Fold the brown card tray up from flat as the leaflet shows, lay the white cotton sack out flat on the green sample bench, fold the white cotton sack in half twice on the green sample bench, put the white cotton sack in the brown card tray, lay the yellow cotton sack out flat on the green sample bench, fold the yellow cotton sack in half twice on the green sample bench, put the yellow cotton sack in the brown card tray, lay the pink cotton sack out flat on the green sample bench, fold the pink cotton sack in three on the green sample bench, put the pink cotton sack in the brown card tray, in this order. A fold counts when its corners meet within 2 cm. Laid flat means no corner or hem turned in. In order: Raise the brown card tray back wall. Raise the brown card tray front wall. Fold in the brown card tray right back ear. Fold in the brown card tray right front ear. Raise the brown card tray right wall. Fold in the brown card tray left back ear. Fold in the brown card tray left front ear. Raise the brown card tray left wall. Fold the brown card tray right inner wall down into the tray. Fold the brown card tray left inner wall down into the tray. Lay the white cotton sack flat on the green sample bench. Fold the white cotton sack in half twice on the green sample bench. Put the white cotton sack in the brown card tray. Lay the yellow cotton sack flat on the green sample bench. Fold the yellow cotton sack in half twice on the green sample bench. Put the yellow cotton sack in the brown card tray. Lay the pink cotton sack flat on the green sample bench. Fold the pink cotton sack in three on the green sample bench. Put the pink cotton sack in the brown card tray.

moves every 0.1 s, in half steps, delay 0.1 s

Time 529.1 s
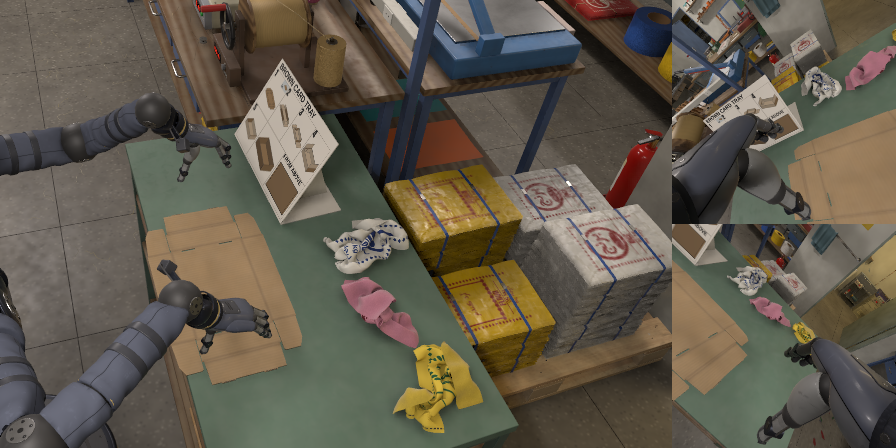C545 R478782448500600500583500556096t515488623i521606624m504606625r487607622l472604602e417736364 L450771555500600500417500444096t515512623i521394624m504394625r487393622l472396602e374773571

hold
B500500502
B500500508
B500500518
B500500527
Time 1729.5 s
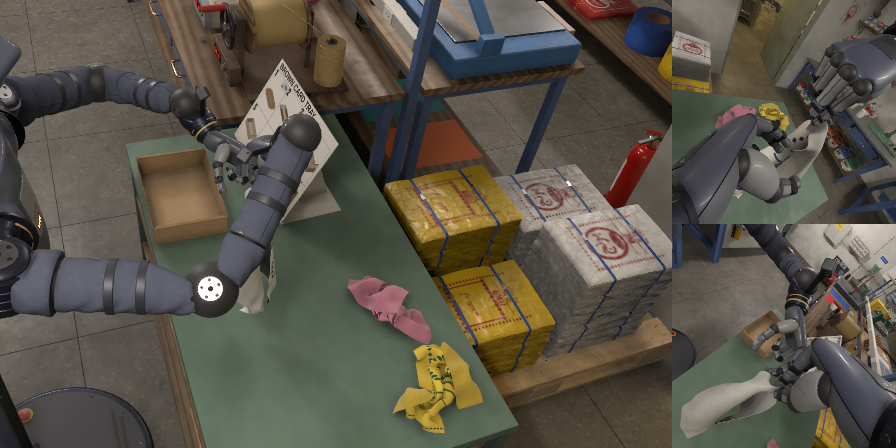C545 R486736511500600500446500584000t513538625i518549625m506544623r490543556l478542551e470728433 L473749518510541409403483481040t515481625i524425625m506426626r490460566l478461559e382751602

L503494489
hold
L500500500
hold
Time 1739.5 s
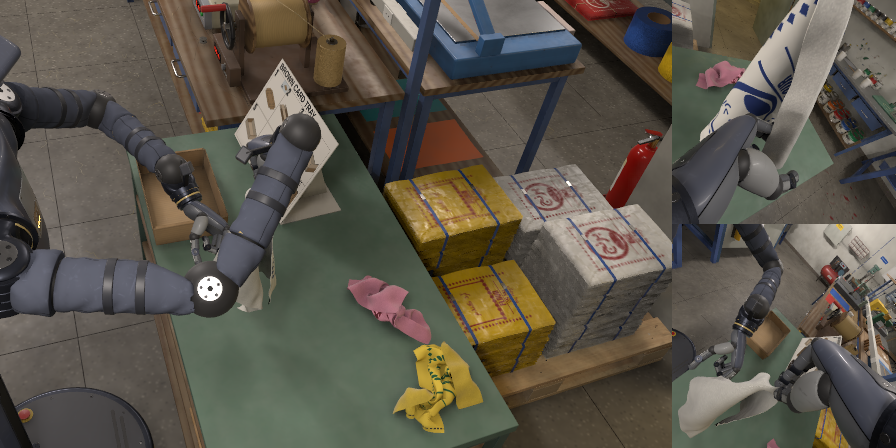C545 R486736511500600500446500584000t513538625i518549625m506544623r490543556l478542551e470728433 L460785498497545411404474490029t515475624i524430625m506431625r490459566l478461559e381765595

L498508505
L498506505
L499504503
hold
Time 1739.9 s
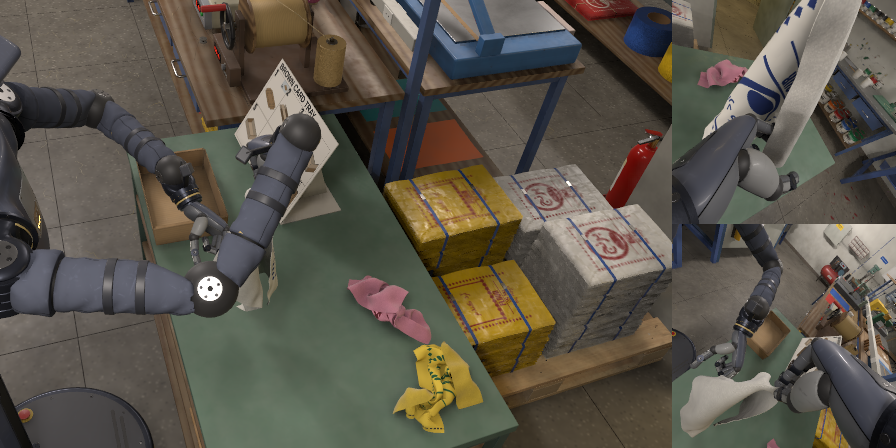C545 R486736511500600500446500584000t513538625i518549625m506544623r490543556l478542551e470728433 L460787499498545411404474490030t515475624i523431626m506431625r490460567l478461559e380765596

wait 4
L498502501
L498506501
L496510500
L495514498
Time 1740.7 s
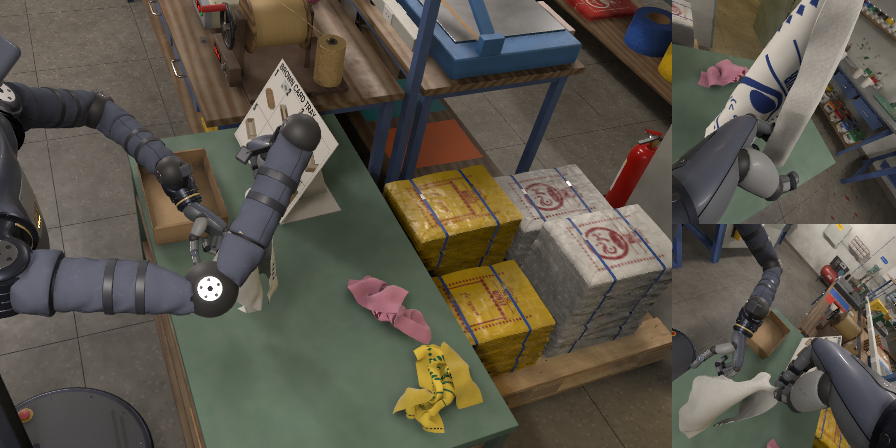C545 R486736511500600500446500584000t513538625i518549625m506544623r490543556l478542551e470728433 L459788499498545411404474490030t515475624i523431626m506431625r490460567l478461559e379766596

L493514499
L494514501
L496510500
L497508499
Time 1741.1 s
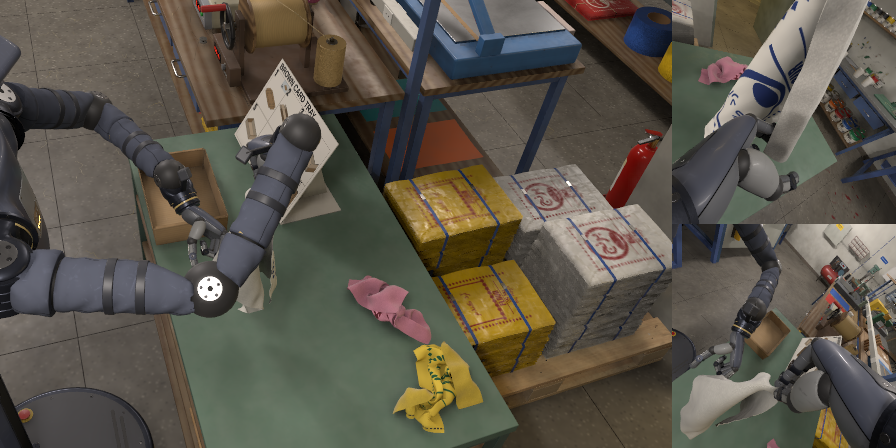C545 R486736511500600500446500584000t513538625i518549625m506544623r490543556l478542551e470728433 L458791499498545411404474490030t515475624i523431626m506431625r490460567l478461559e378767595

hold
hold
hold
Lt500499500i500502500
Lt500495500i500506500m500505500
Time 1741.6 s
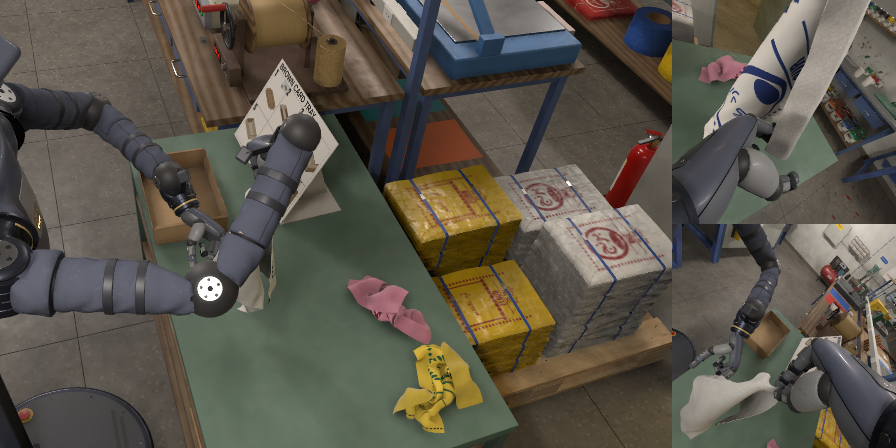C545 R486736511500600500446500584000t513538625i518549625m506544623r490543556l478542551e470728433 L458792499498545411404474490030t515475624i523431626m506431625r490460567l478461559e377767595

L501500502
L504500503t500496500i500506500m500505500
L504502503t500496500i500506500m500505500
L503502501t500496500i500506500m500505500
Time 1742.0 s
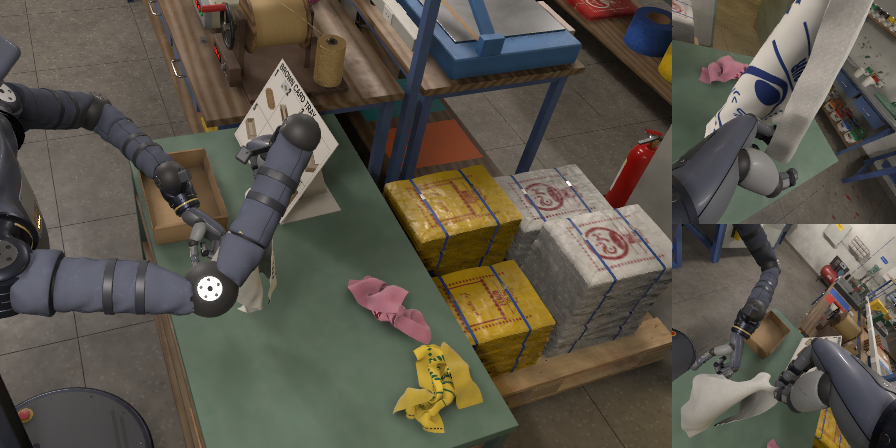C545 R486736511500600500446500584000t513538625i518549625m506544623r490543556l478542551e470728433 L458792499498545411404474490019t515471624i524438626m506436625r490460567l478461559e377767595

L503500501t500496500i500506500m500505500
L505500502t500496500i500506500m500505500
Lt500496500i500506499m500505500
L503500501t500496500i500507499m500505500
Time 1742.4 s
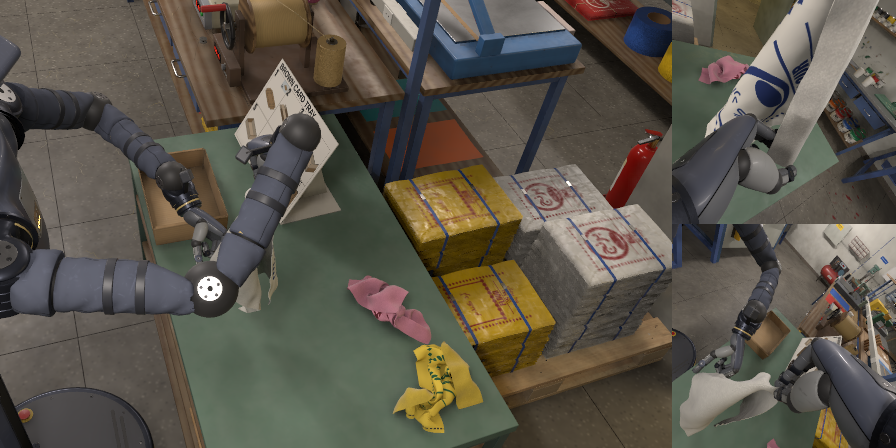C545 R486736511500600500446500584000t513538625i518549625m506544623r490543556l478542551e470728433 L459792499497545411404474490008t515466624i524444626m506442625r490460567l478461559e378767595

L503500501t500496500i500506499m500505500
Lt500496500m500505500
Lt500495500i500504499m500505500
Lt500493499m500506499
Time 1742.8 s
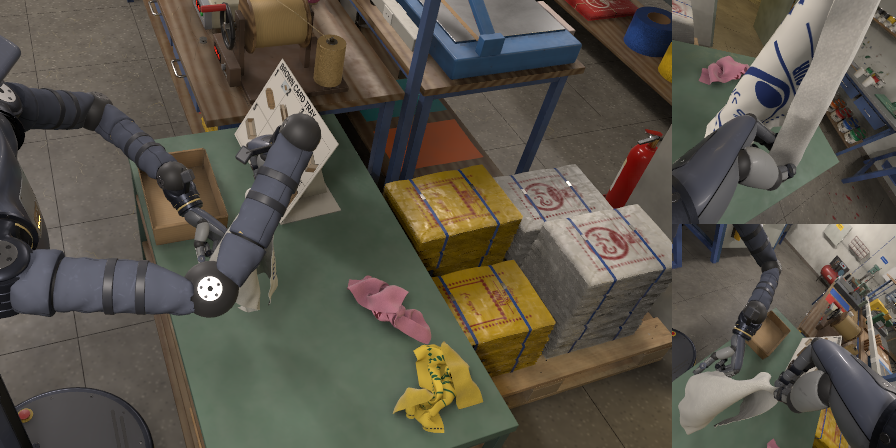C545 R486736511500600500446500584000t513538625i518549625m506544623r490543556l478542551e470728433 L460792500497545411404474490000t515464625i524450625m507447626r490460567l478461559e378767595

Lt500493498i499503499m499504498r500500499
Lt501483494i497508497m499509495r500500497l501500498
Lt502474490i495512495m498513493
Lt502472488i495513494m498514492r500500497l501499497
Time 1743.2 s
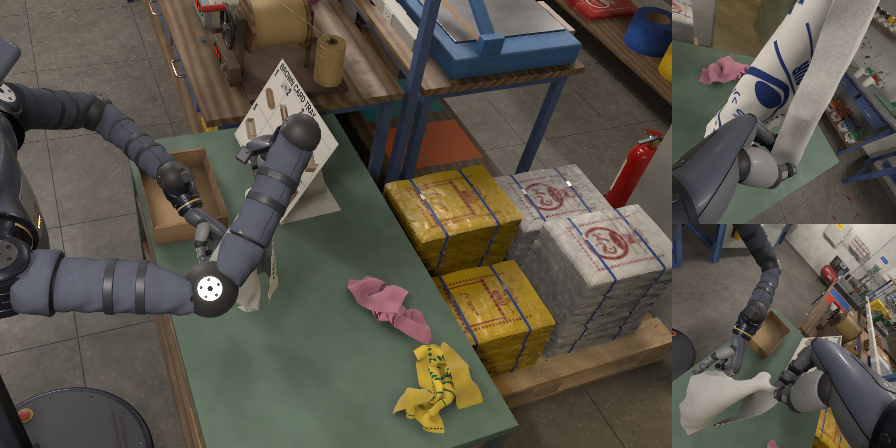C545 R486736511500600500446500584000t513538625i518549625m506544623r490543556l478542551e470728433 L460792499498545411404474490000t516463625i525450626m507448626r490460565l478461559e378767595

Lt502472489r500500497
Lr500500497l501500498
Lr500500497l500500498
Lr500500497l500500498
Ll500500498
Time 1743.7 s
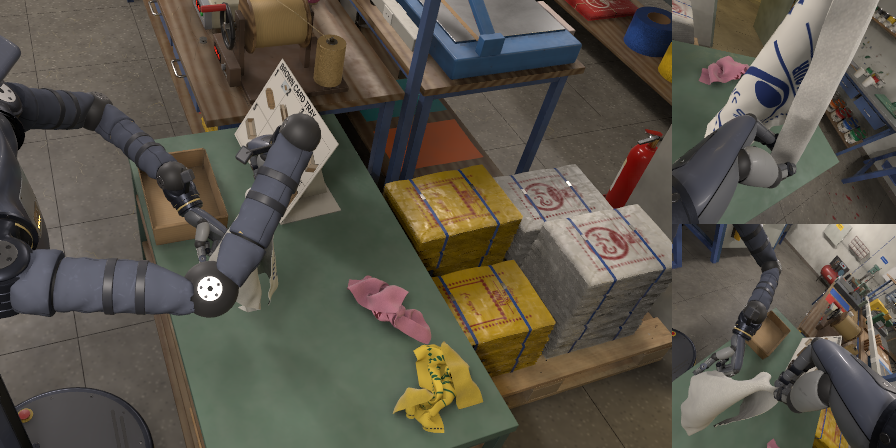C545 R486736511500600500446500584000t513538625i518549625m506544623r490543556l478542551e470728433 L460792500498545411404474490000t516463625i524450625m509449626r490460560l479460555e378767595

Lr500499497l500499498
R499498498500504500500 L499498503l500499498
R500498491500512500500 L497492511504500500500
R502500481500522500500 L495484521508502498500r499499499l500499499e497476517
R502500472500534500500 L494478528512502496500l500499499e496468522
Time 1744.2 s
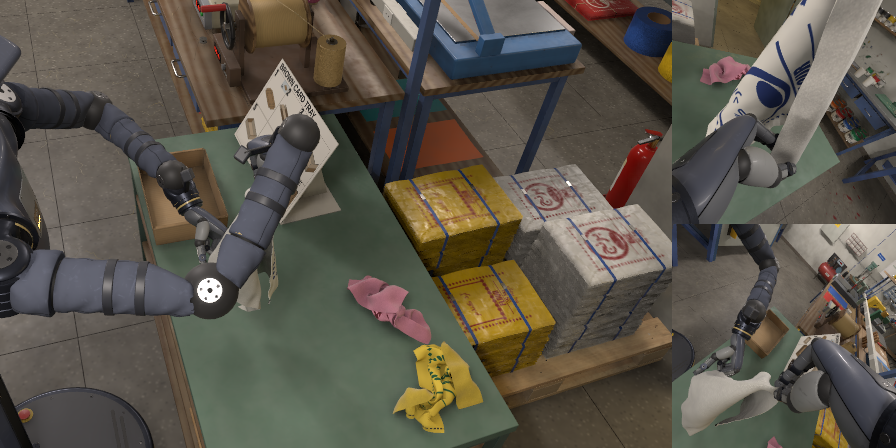C545 R486736511500600500450500586000t513538625i518549625m506544623r490543556l478542551e470728432 L460792501498546411404475489000t516463625i524450625m509449626r490459557l478459552e378766596

R501500466500542500500 L492474533513504495500r500499499
R502500463500546500500 L491472536513504495500r500499499
R502498465500546500500 L491470536513504495500r500498499
R501500466500544500500 L490468539515502495500
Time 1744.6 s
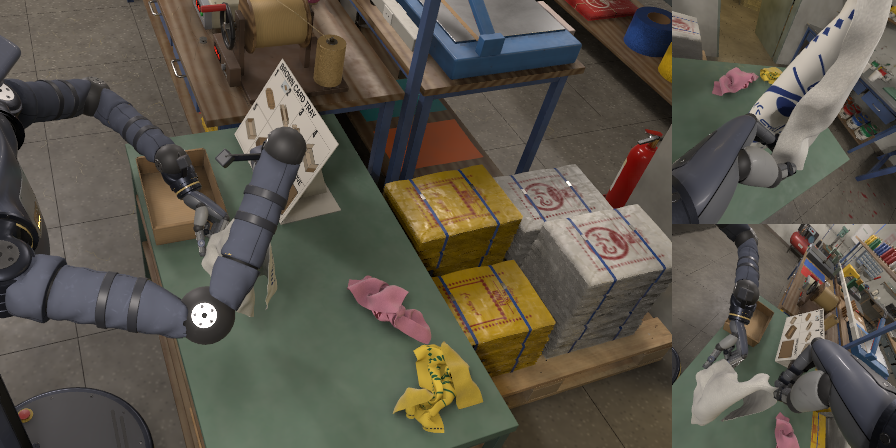C545 R486736504500600500477500597000t513538625i517549625m506544623r490543556l478542551e470730420 L458787508497554416403479489000t516463625i524450625m509449626r490458556l478458551e376759601

R496500466500544500500 L490462539518502495500
R488498463498544501500 L490452537525502496500m496514493
R484498463498546501500 L489444535530502498500
R481500463498546501500m499495497e488488454 L487438536533502499500
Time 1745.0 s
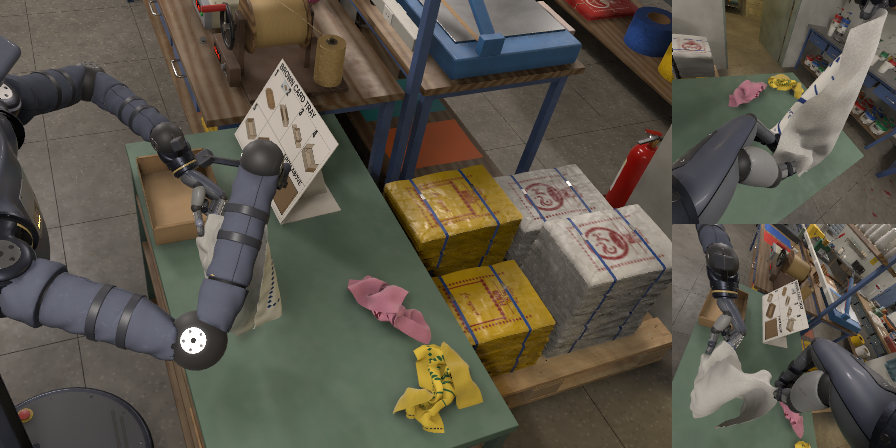C545 R485736496500600499511501599000t513538625i517549625m506544623r490543556l478542551e468731409 L456779517498566425402484488000t516463625i524450625m508448627r490457556l478458551e374751606

R481500463496544502500 L487436536534502501500
R481500463496544502500 L489436535534500501500
R477500464496546502500 L487436531535500502500
R472500467497546504500 L483430524538500503500
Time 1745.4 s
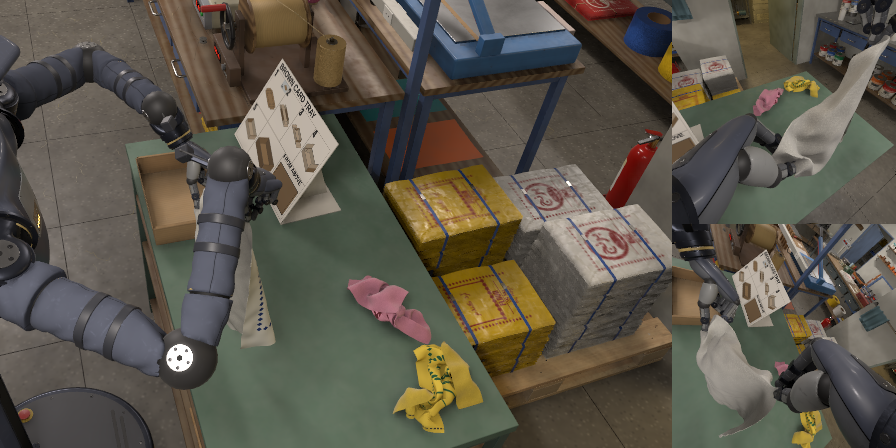C545 R481736488499600498544503590000t513538625i517549625m504543622r490543556l478542551e465729399 L454766525499582443402488485000t515463625i524451625m507449627r490457556l478458551e376739608

R468500472496544505500 L480424517541500506500e541422493
R463500472496544505500 L478420514542500508500
R460498473496544506500 L476418510543500510500
R458496474496542506500e500468496 L475420508541500510500
